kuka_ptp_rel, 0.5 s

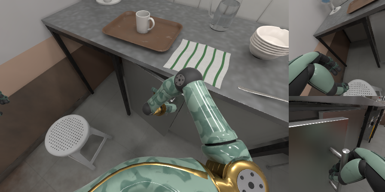R joints 104 2 27 100 85 75 47, 398 -225 763, 57 -27 -78, -49 -87 -6, 0, tips 12 34 104, 18 41 105, 3 43 105. L joints 156 80 49 89 -76 -77 9, 397 366 1010, -3 -16 -99, -100 2 2, 29, tips 13 -19 104, 18 -60 105, 4 -60 105. Torso joints 612. Camera 123 -15 1340, 52 -13 -84, -24 -97 0

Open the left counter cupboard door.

R: PTP_REL {A1 -2.39, A2 -6.58, A3 5.84, A4 -2.89, A5 7.69, A6 5.24, A7 4.16}
R: SET_index({index_x 0.2, index_y 1.7, index_z 1.1})
L: PTP_REL {A1 -0.14, A2 -0.45, A3 -0.03, A4 0.06, A5 0.14, A6 0.21, A7 0.27}
L: GRIP(29.5)
